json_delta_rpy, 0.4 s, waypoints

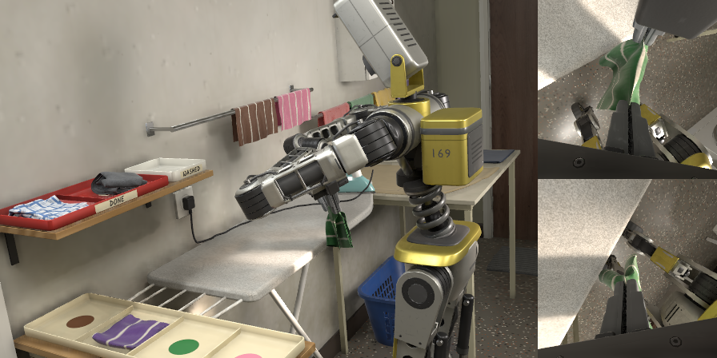R 346 -81 976, -37 -8 -92, -64 -70 32, 2. L 281 -16 994, -4 -38 -93, -62 -72 32, 2. Base. Camera -519 1482 1513, 55 -80 -24, -84 -54 -10

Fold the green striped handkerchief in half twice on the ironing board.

{"right": {"position": {"x": 22.2, "y": 21.8, "z": 0.4}, "rotation": {"roll": 0.9, "pitch": -1.3, "yaw": 0.0}, "grip": 0.00}, "left": {"position": {"x": 22.1, "y": 22.5, "z": -2.7}, "rotation": {"roll": 0.9, "pitch": -0.9, "yaw": 0.0}, "grip": 0.00}, "base": {"forward": -0.1, "left": -0.1, "turn_left": 0.0}}
